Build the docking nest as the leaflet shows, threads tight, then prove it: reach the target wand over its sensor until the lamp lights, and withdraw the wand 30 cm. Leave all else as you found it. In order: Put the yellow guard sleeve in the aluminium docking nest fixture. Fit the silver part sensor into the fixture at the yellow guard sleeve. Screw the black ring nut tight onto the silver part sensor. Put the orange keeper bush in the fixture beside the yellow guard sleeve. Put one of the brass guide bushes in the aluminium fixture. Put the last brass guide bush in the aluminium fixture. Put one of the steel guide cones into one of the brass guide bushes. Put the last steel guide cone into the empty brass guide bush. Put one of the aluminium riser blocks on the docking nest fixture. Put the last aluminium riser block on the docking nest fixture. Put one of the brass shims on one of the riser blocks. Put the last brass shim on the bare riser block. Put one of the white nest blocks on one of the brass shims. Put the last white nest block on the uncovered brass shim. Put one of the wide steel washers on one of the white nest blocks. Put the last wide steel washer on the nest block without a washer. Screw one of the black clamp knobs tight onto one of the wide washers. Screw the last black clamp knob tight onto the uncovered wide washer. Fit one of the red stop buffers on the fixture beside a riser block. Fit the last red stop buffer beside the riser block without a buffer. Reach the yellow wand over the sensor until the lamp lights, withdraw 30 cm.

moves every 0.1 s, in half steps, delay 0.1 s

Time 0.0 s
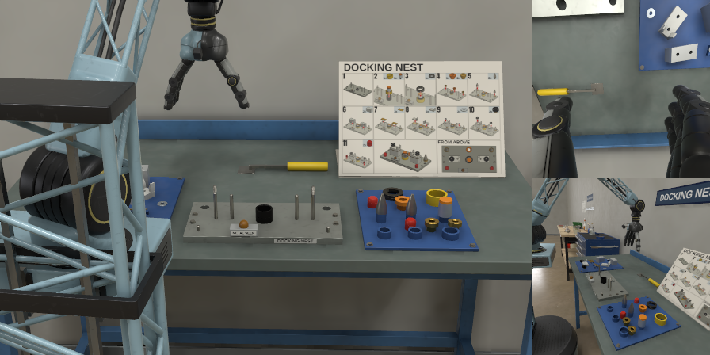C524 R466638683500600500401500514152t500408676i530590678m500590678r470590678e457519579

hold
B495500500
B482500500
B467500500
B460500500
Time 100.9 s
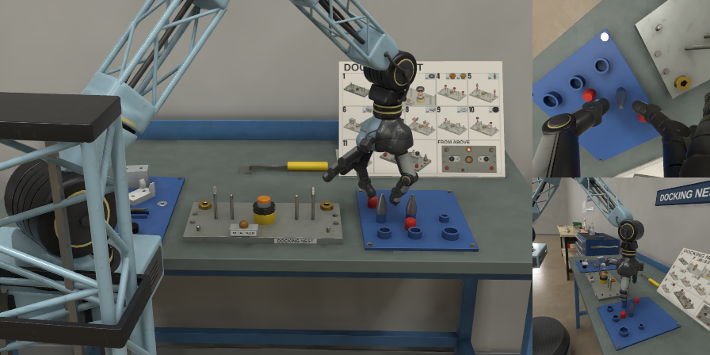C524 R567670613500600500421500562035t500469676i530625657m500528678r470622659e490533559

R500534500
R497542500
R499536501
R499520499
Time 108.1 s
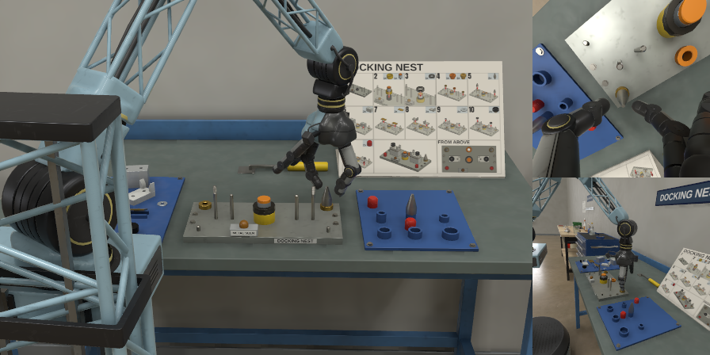C524 R539668626499600501422499563035t500470676i530624658m500528678r470623658e476527563

R599462470499506501500r500503498
R611484465499508501500
R614498465499508499500i500502498r500502498
R614508465499506499500
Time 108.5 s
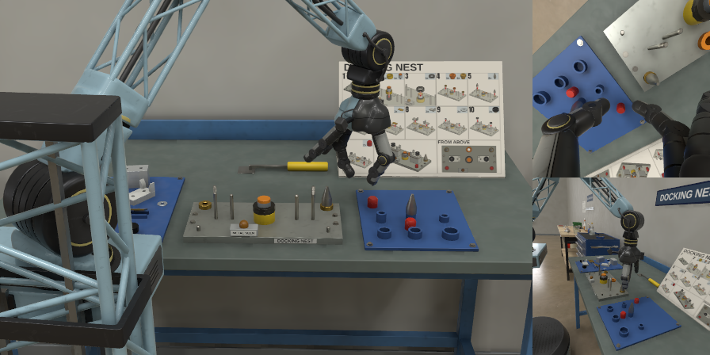C524 R558661620499600500425499566035t500470676i530623659m500528678r470624657e481528560

R610516467499506499500
R603528469501506499500
R574534477501506499500
R540538488
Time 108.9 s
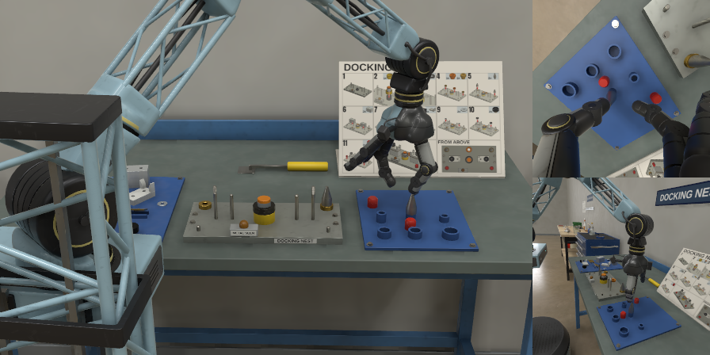C524 R579665613499600500428500569035t500470676i530623659m500528678r470625657e494537560

R514530496i500503497e509516514
R501516501500500497500e498506511
hold
hold
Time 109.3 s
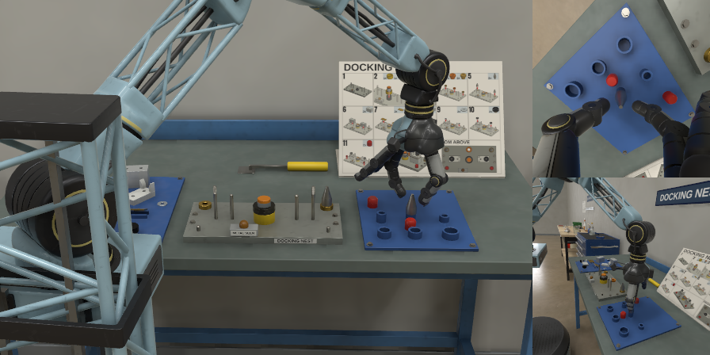C524 R583670612500600500428500570035t500470676i530622659m500528678r470625657e498541561

hold
R499516499
R499532499
R500542500
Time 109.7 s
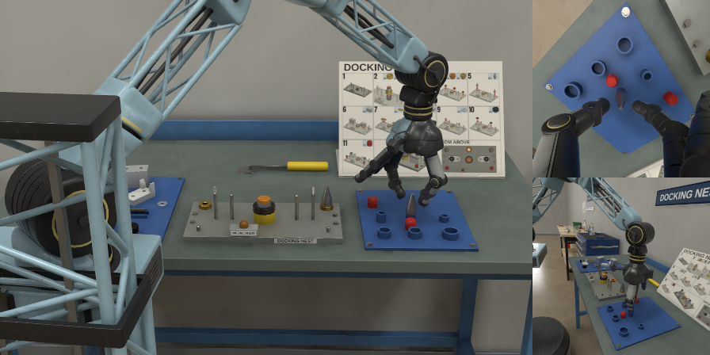C524 R583672612500600500428500570035t500470676i530622659m500528678r470625657e498541561

R501536501
R500520500
hold
hold
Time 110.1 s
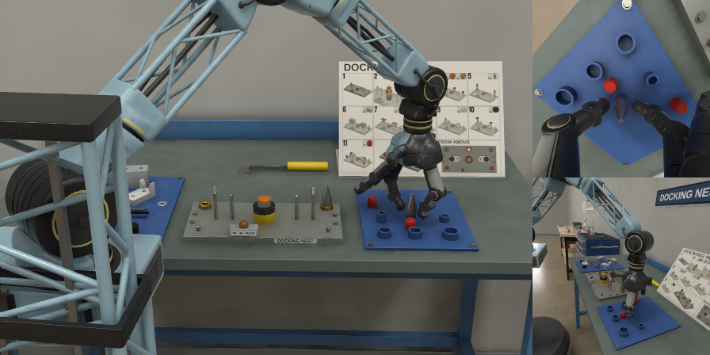C524 R583678612500600500428500570035t500470676i530622659m500528678r470625657e501545563

Rt500501500i500502498m500499500
Rt500505500m500495500
Rt500508500m500492500
Rt500511500i500503497m500489500
Rt500502499i500503497m500497499r500499501
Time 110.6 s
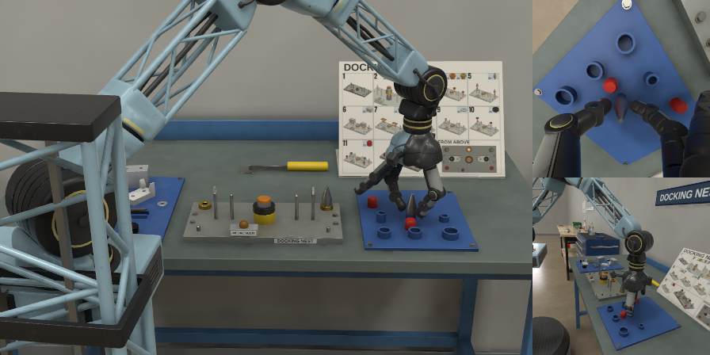C524 R583678612500600500428500570025t500474676i530621660m500523678r470625657e501544563

Rt500505498i500501499m500492497r500495504
Rt500509496i500497502m500485493r500493506
Rt500513495i500494505m500481492r500493506
Rt500512496i500493506m500482493r500492506
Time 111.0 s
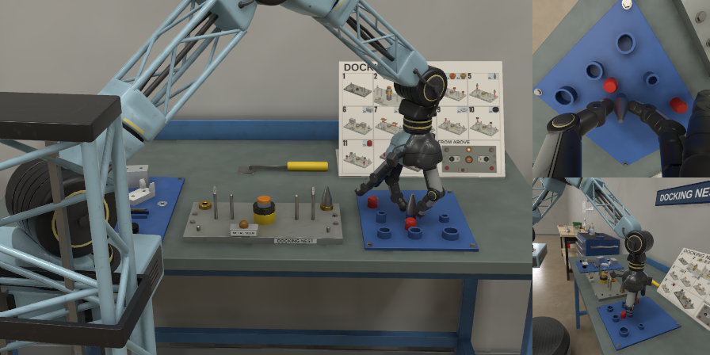C524 R583678612500600500428500570019t500477675i530617664m500519677r470620661e501544563

Rt500512496i500495504r500492506
Ri500495503r500492506
Rr500492505
Ri500496502r500492505
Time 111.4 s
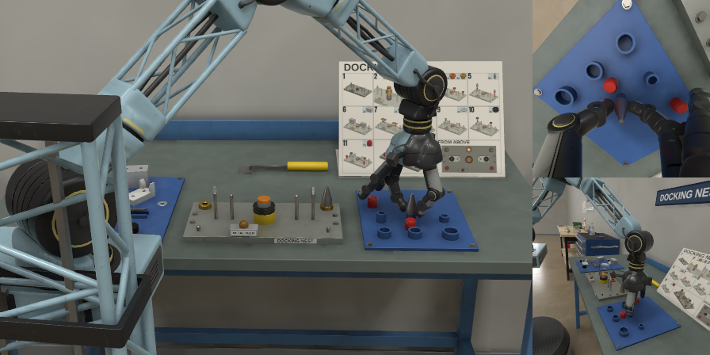C524 R583678612500600500428500570018t500478675i530610669m500519677r470611668e501545563

Ri500494503r500492505
R500490500i500493504r500492505
R500472500i500492504
R496446502i500493504r500497502
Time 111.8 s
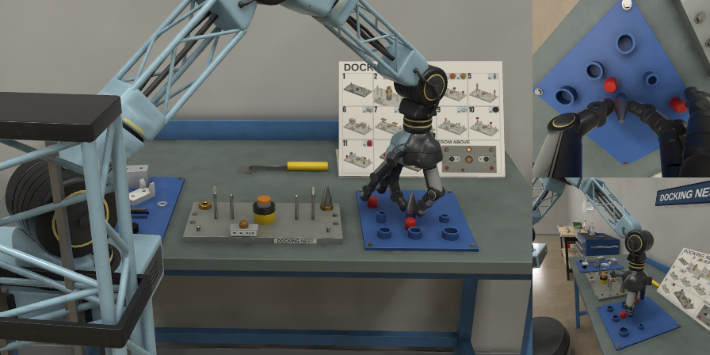C524 R583677612500600500428500570018t500478675i530603672m500519677r470602674e500544563

R490422502
R469412505500498500500i500496502
R442418508500496500500r500501499
R416436513
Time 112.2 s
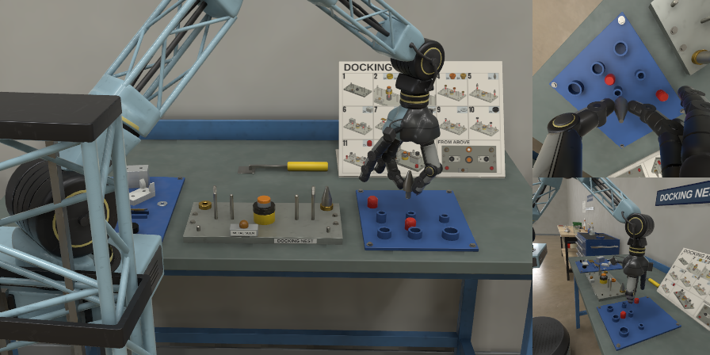C524 R579662613501600500428500569018t500478675i530597676m500519677r470600675e495537560

R400454516499496501500
R392472516499494501500i500499500r500498500
R388486515499492501500
R388494515499494501500r500496501
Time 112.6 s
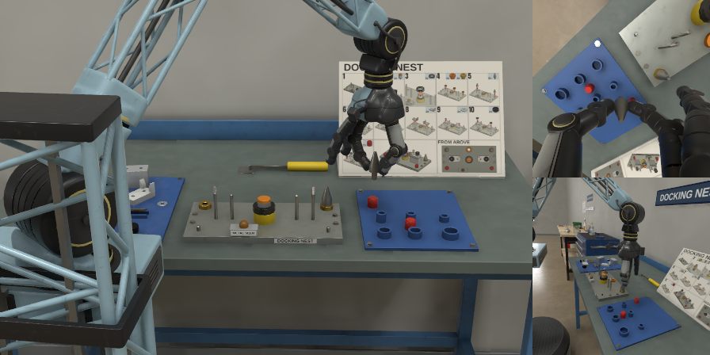C524 R559654616501600500425500567018t500478675i530595676m500519677r470599674e482526556

R389500516500494503500r500496502
R389506516500494503500e442472496
R388510515500494500500e443474498
R386512517500494500500e447478496
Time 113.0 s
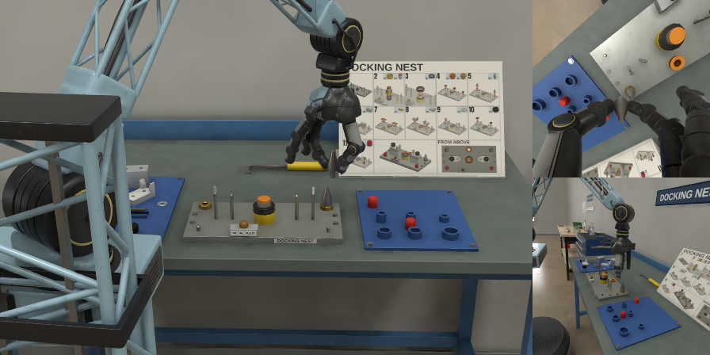C524 R537655619500600500423500563018t500478675i530595676m500519677r470595676e470519554

R389514516499494501500
R390518515500494503500
R389520516501494501500
R389520516500494500500
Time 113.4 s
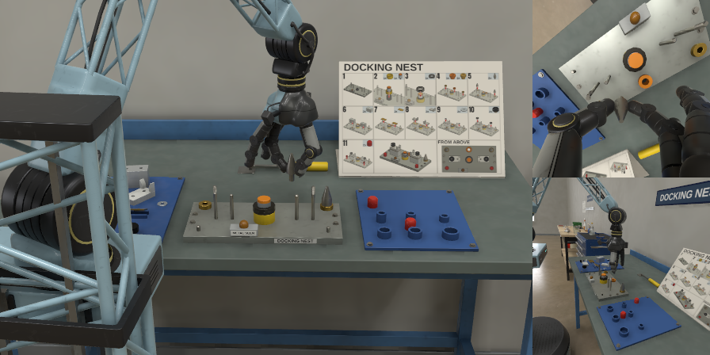C524 R514658622500600501420500560018t500478675i530595676m500519677r470595676e460515553

R390522515500494500500
R391526518499494501500
R390528515500494503500
R396528515
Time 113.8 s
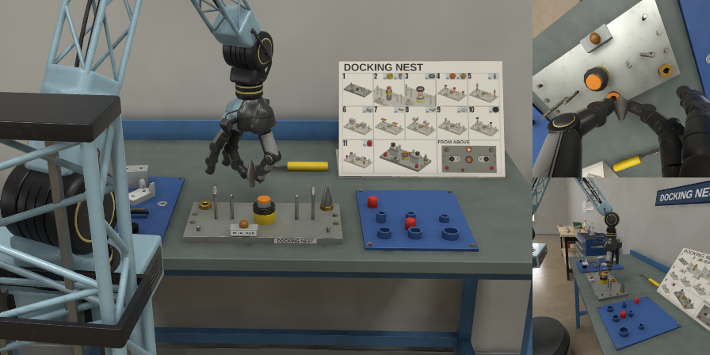C524 R492663625500600500418500557018t500478675i530595676m500519677r470595676e452513554

R403528513500496500500
R414526512500494500500
R428524511
R448524507
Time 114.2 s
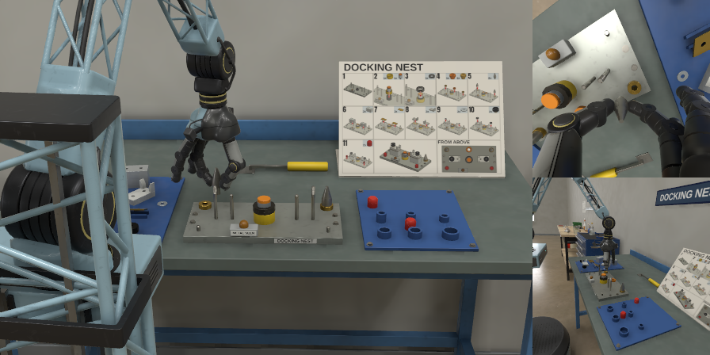C524 R473669628501600500416500554018t500478675i530595676m500519677r470595676e446513556

R468522503501498501500
R485518502
hold
hold
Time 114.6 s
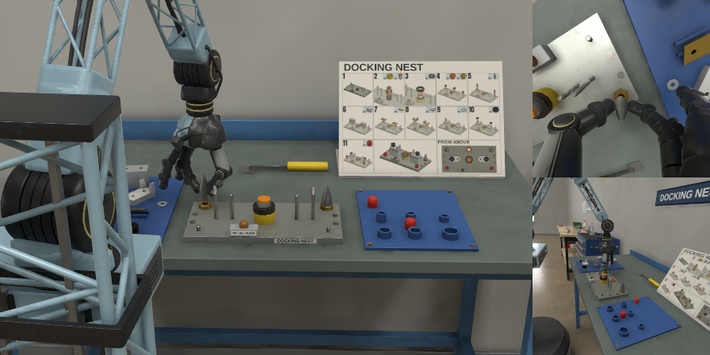C524 R467673629500600501415500553018t500478675i530595676m500519677r470595676e444514559

hold
R500500500
R500504500
R500508500499502501500
R500510500
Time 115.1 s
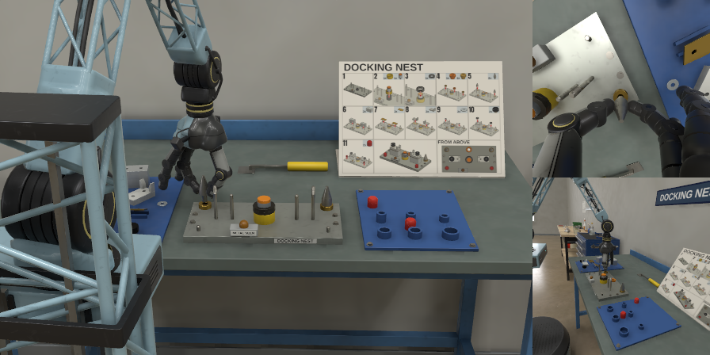C524 R467674629500600501416499554018t500478675i530595676m500519677r470595676e444515560

R500510500
R500510500
R500510500
R500510500
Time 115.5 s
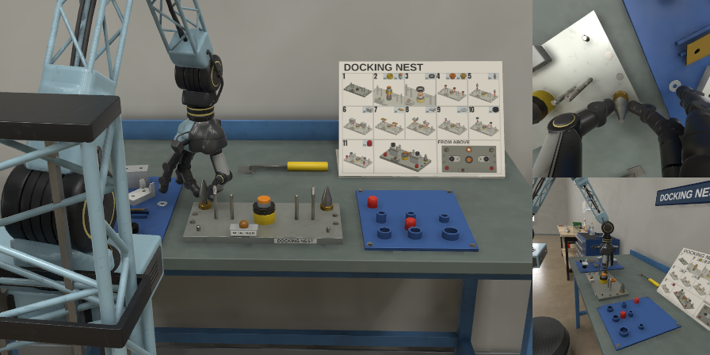C524 R467676629499600500416499554018t500478675i530595676m500519677r470595676e445516562

R500508497
R500508497
R500510500
R500512500
